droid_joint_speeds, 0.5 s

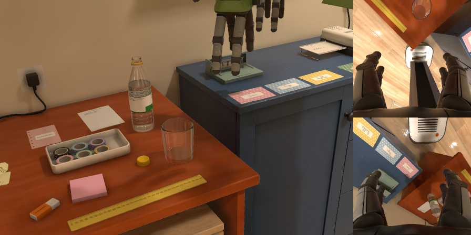R joints -2 -61 93 86 106 163 18, 339 -190 285, 0 0 -100, 0 100 0, 126, tips 18 -74 147, 18 74 147, -18 74 147, -18 -74 147. L joints -14 -51 94 75 106 163 -149, 368 125 285, 0 0 -100, 0 -100 0, 126, tips 18 74 147, 18 -74 147, -18 -74 147, -18 74 147. Torso joints 794. Camera 200 905 546, 32 -84 -44, -94 -33 -6

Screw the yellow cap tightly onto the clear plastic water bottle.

[0.00, 0.02, -0.04, 0.02, -0.01, 0.01, -0.01, 0.00, 0.000, 0.000, 0.000, 0.000, 0.000, 0.000, 0.000, 0.000, 0.000, 0.000, 0.000, 0.000, -0.01, 0.02, -0.04, 0.02, -0.01, 0.01, 0.00, 0.00, 0.000, 0.000, 0.000, 0.000, 0.000, 0.000, 0.000, 0.000, 0.000, 0.000, 0.000, 0.000, -0.096]
